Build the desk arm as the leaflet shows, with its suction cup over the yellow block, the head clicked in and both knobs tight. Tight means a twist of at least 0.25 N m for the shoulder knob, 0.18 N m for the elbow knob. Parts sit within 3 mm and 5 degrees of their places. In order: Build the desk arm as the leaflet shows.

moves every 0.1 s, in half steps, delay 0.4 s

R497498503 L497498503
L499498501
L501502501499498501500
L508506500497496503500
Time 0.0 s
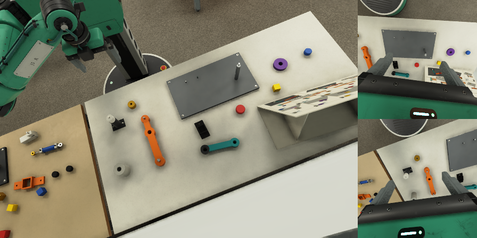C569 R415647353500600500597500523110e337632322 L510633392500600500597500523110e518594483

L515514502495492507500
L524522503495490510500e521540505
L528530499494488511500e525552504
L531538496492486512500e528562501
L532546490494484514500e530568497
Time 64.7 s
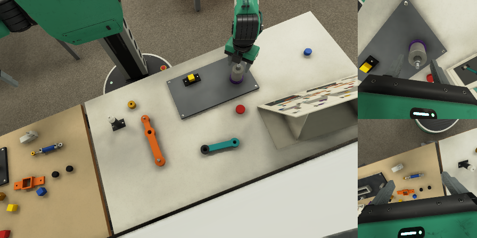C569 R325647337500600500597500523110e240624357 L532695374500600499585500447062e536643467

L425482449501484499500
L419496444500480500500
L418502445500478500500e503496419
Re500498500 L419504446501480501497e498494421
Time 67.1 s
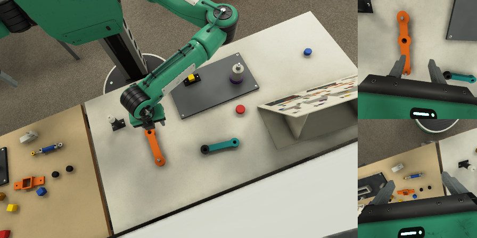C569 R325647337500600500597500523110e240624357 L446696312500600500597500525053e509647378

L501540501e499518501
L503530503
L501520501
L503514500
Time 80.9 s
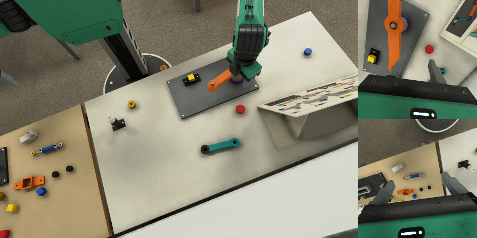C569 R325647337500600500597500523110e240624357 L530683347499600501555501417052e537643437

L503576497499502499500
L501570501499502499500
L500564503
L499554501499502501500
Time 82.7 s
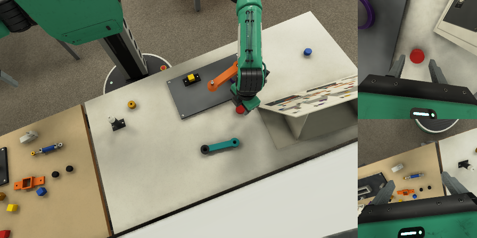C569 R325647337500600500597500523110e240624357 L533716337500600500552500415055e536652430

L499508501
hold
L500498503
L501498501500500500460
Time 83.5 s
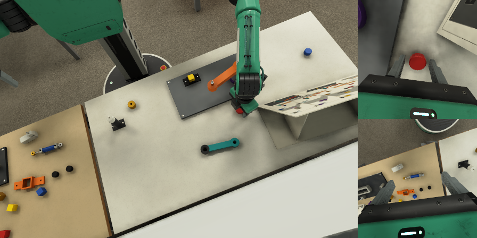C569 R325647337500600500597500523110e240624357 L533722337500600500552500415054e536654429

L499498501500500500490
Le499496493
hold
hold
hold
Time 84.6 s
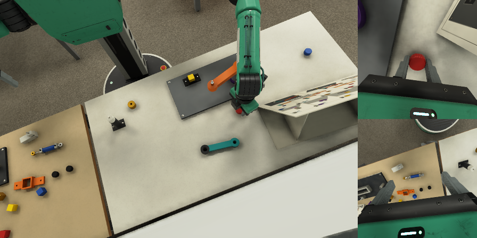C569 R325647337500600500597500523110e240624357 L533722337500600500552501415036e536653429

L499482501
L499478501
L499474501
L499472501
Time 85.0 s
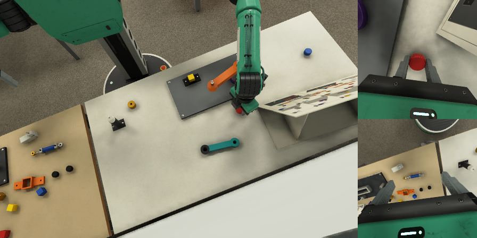C569 R325647337500600500597500523110e240624357 L533720337500600500552501415036e536653429

L499470501
L498466504
L498462504
L500460500
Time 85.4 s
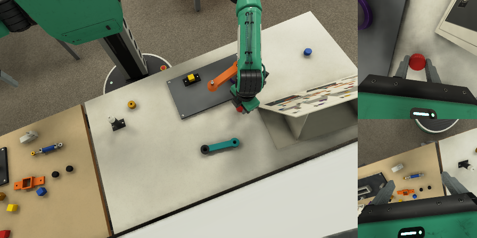C569 R325647337500600500597500523110e240624357 L533716337500600500552500415036e536652430

L501458499
L500458500
L499456501500498500500
L497458503500492500500
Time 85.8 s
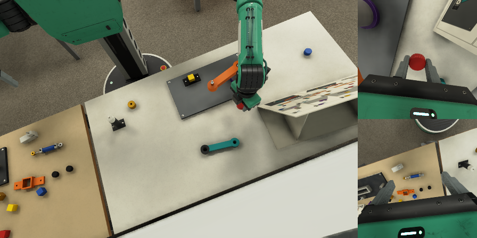C569 R325647337500600500597500523110e240624357 L533709337500600500552500415036e536650430

L497458503501486499500e500484497
L499456501500478500500
L499456501500472500500
L497458503500466500500
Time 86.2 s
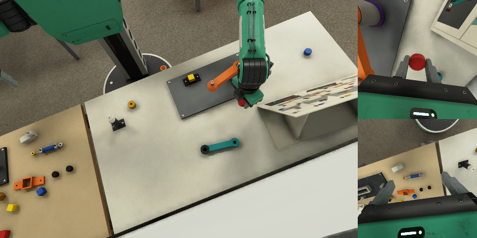C569 R325647337500600500597500523110e240624357 L533700337500600500554500416036e536648430

L497460506500462500500
L498460510500462500500
L499458514500462500500
L499462520500462500500
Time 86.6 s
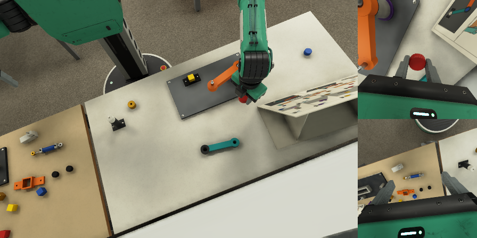C569 R325647337500600500597500523110e240624357 L533692337500600500569500428036e536645430

L499468528500462500500
L498476534500462500500
L498484540500462500500
L498490542500460500500
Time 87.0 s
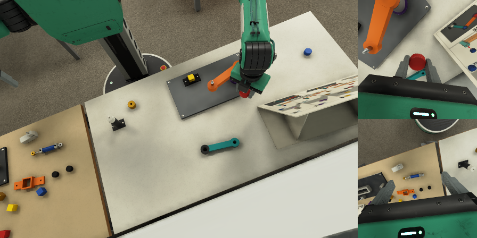C569 R325647337500600500597500523110e240624357 L533684339500600500587500450036e537644431

L498494542500462500500
L498498542501462501500
L498500542501462501500
L497500541500462500500
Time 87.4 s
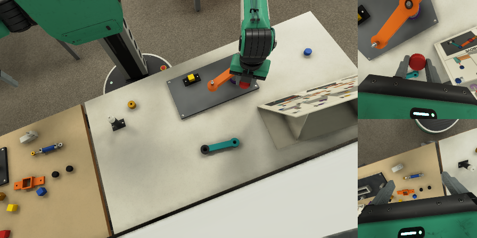C569 R325647337500600500597500523110e240624357 L533680347500600500597500476036e538643439

L497500541500462500500
L497500541500462500500
L497500541500462500500
L497498541500462500500
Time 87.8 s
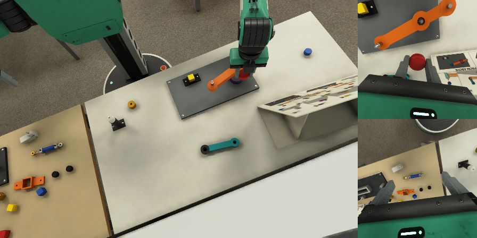C569 R325647337500600500597500523110e240624357 L532681355500600500600500504036e538643447

L498498542500462500500
L497500541500462500500
L497504538500460500500
L498508531500460500500
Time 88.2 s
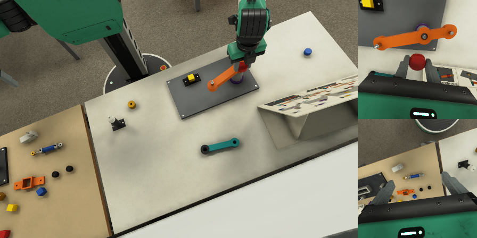C569 R325647337500600500597500523110e240624357 L532681364500600500595500532036e538643455

L499514525500462500500
L498518515499464501500
L500518508499466501500
L500516506500472500500
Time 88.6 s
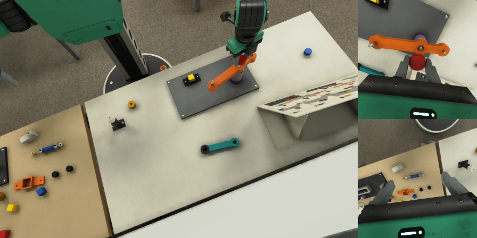C569 R325647337500600500597500523110e240624357 L532682371500600500582500557036e537642463

L500514503500478500500
L497512503500486500500
L497508503500492500500
L499504501
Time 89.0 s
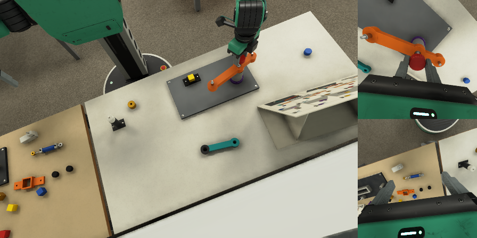C569 R325647337500600500597500523110e240624357 L532686373500600499565501576036e536642466

L497502500
hold
hold
hold
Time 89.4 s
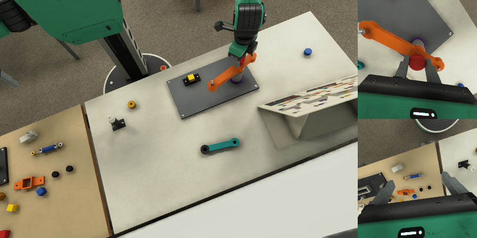C569 R325647337500600500597500523110e240624357 L532689374500600499560501580036e536642467

L500498503
hold
L500500503
L499502501501500499500
L499502501
L497502503
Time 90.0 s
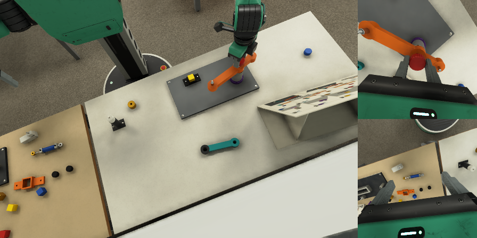C569 R325647337500600500597500523110e240624357 L532689374500600499560501580036e536642467

L498502504
L500502503
hold
L499502501
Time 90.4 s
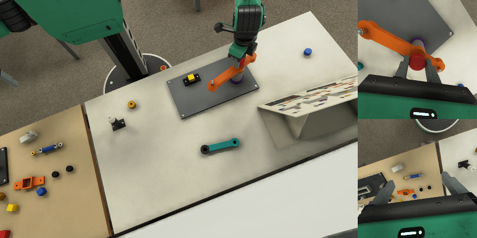C569 R325647337500600500597500523110e240624357 L532690374500600500560500580036e536643466

hold
L497502503
L497502503
hold
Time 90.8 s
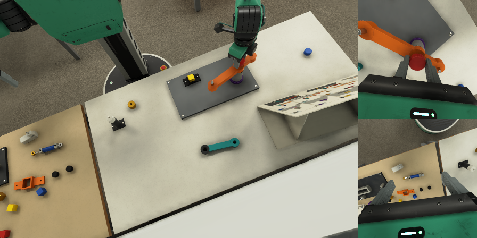C569 R325647337500600500597500523110e240624357 L532690374500600500560500580036e536643467

L499500501
L499500501
L499502501
L499502501
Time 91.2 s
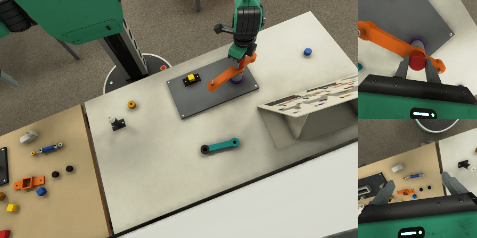C569 R325647337500600500597500523110e240624357 L532691374500600500560500580036e536643467

L499502501
hold
L499504501
hold
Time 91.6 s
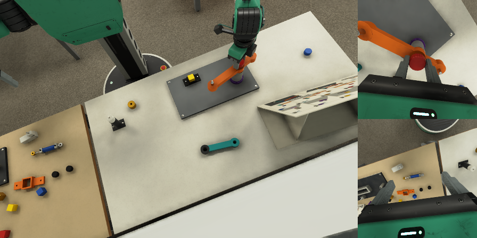C569 R325647337500600500597500523110e240624357 L532692374500600500560500580036e536643467

L499498501
hold
hold
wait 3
L500498503500504500500
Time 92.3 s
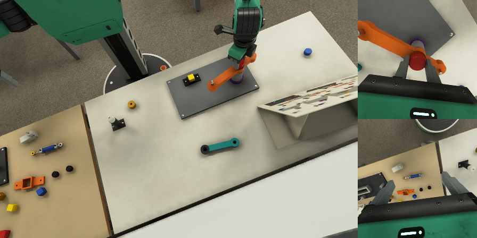C569 R325647337500600500597500523110e240624357 L532692374500600500560500580036e536643467

L500500503500518500500
L500500503500534500500
L499502501500552500500
L499502501501564499500
L499502501501576499500
L499500501500584500500
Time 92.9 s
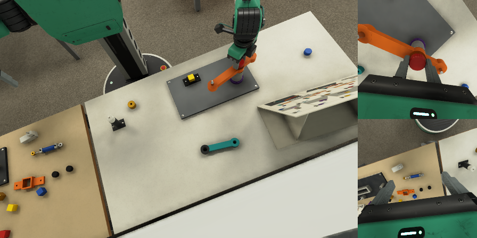C569 R325647337500600500597500523110e240624357 L532692374500600500570500572036e536643467

L499500501500588500500
L499500501501586499500
L499500501501588499500
L499500501500588500500
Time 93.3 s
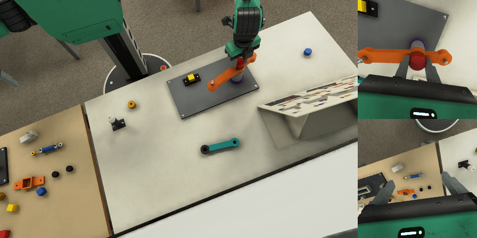C569 R325647337500600500597500523110e240624357 L532692374500600500596500527036e536643467

L499500501500586500500
L499500501499588499500
L499502501499588499500
L499500501500586500500
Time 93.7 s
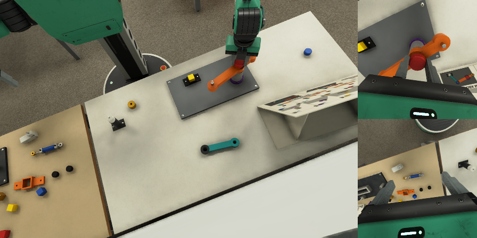C569 R325647337500600500597500523110e240624357 L532692374500600500594500465036e536643467

L499500501501586499500
L499500501499588499500
L497500503500586500500
L497500503500586500500
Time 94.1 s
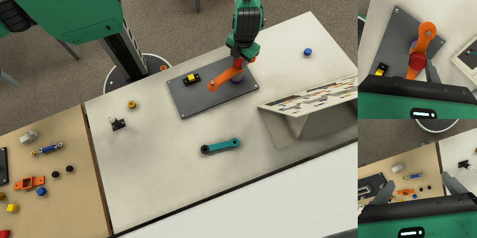C569 R325647337500600500597500523110e240624357 L532692374500600500556500417036e536643467

L497500503500582500500
L497502503500576500500
L497500503500566500500
L497500503500554500500
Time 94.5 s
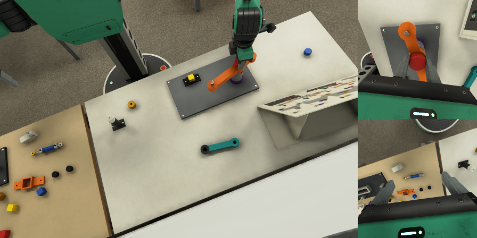C569 R325647337500600500597500523110e240624357 L532692374500600500496500400036e536643467

L497500503500538500500
L497500503500526500500
hold
L497500503500504500500
